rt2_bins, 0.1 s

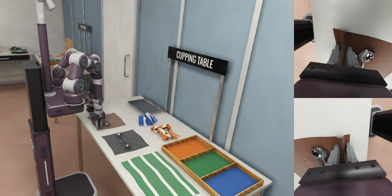R 271 -52 13, 0 0 -100, -100 0 0, 25. L 281 109 13, 0 0 -100, 100 -1 0, 26. Base. Camera -288 -1559 885, 52 78 -36, 84 -53 6

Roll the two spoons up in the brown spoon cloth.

0 129 128 128 128 128 128 199 129 128 128 128 128 128 200 128 128 128
